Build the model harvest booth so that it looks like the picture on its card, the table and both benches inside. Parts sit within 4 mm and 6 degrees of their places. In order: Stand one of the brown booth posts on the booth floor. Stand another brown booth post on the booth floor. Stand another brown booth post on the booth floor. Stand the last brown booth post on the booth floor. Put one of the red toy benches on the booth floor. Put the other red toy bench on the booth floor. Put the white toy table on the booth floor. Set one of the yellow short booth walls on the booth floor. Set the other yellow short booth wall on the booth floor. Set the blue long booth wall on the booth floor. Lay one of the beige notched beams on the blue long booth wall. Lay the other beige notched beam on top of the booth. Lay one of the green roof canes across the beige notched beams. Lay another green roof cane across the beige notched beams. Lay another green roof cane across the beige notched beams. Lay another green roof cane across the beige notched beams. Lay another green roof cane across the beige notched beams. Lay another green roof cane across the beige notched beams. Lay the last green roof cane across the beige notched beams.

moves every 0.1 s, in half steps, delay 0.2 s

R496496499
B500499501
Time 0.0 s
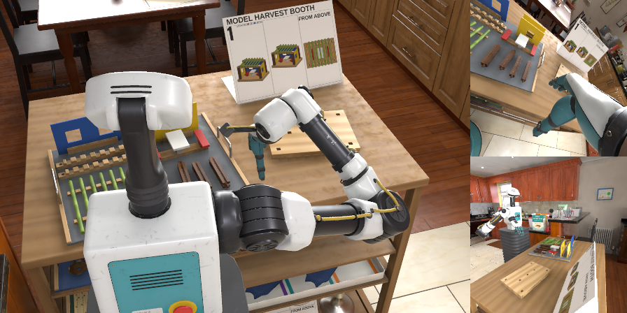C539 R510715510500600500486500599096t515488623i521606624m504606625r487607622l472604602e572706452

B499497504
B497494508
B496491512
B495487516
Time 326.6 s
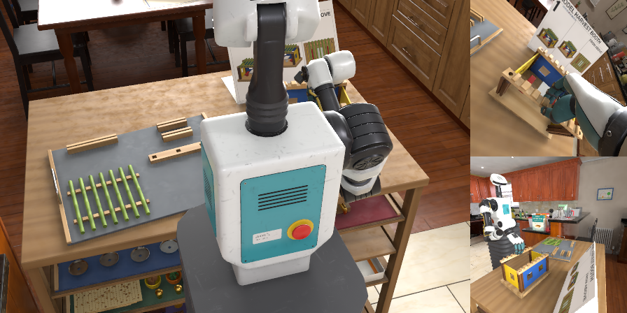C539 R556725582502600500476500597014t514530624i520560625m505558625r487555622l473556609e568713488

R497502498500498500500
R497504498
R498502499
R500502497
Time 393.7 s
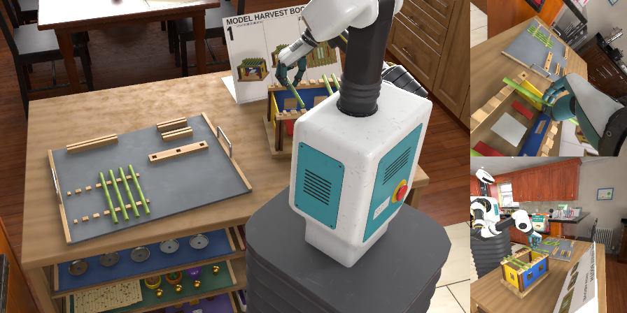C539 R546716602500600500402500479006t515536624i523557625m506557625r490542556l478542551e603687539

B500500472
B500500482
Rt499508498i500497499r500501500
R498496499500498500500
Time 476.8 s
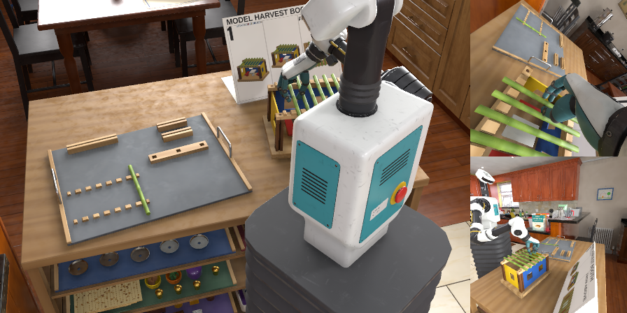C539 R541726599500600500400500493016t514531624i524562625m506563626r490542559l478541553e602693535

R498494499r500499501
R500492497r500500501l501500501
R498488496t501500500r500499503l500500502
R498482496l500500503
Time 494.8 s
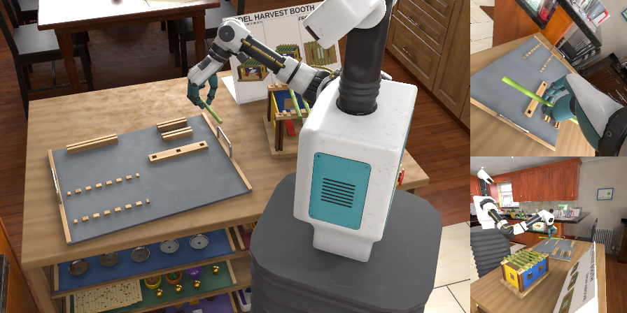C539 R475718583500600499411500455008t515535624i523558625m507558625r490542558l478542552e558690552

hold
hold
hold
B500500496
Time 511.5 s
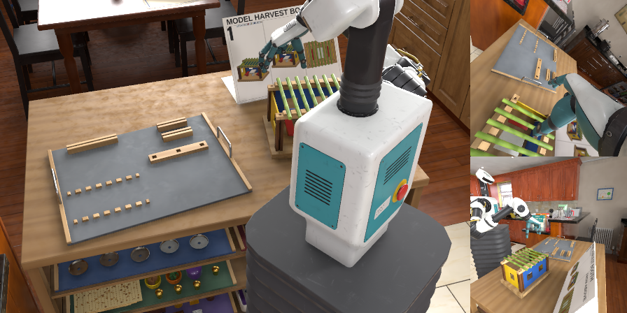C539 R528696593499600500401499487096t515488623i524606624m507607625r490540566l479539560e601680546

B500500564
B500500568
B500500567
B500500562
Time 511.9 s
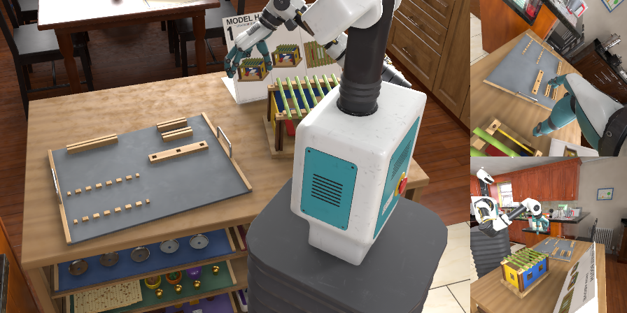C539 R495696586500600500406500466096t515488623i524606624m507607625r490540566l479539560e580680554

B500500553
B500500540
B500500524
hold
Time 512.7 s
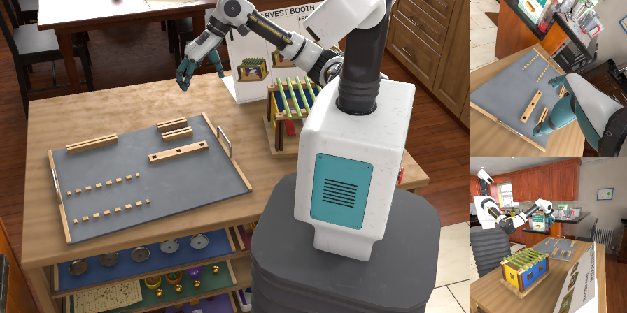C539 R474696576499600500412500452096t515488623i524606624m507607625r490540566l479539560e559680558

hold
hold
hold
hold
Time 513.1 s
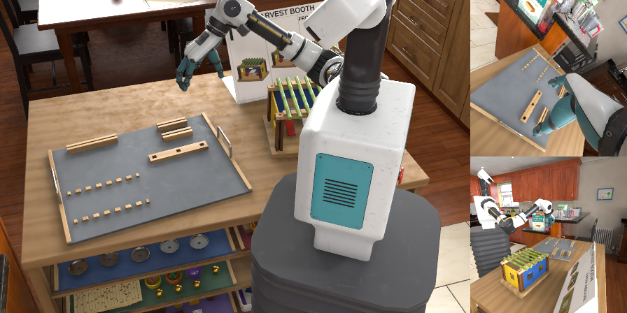C539 R473696576499600500412500452096t515488623i524606624m507607625r490540566l479539560e559680558

hold
hold
hold
hold
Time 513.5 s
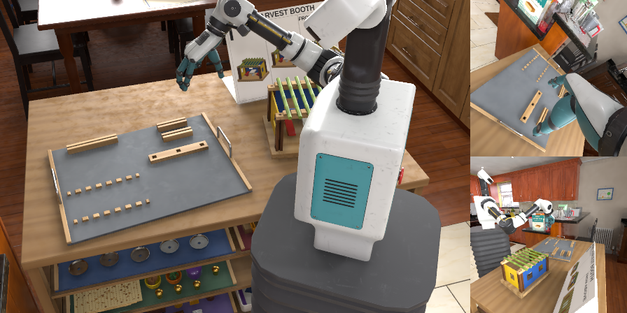C539 R473696576499600500412500452096t515488623i524606624m507607625r490540566l479539560e559680558

hold
hold
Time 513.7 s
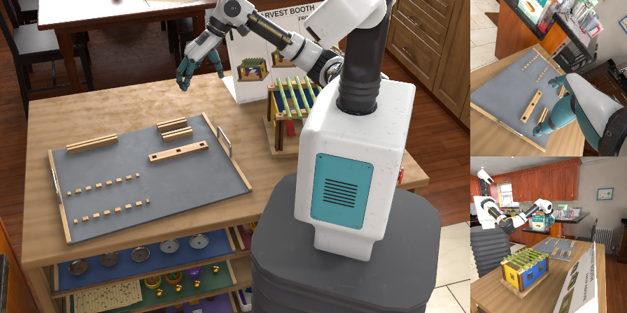C539 R473696576499600500412500452096t515488623i524606624m507607625r490540566l479539560e559680558

hold
hold
hold
hold
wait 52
done
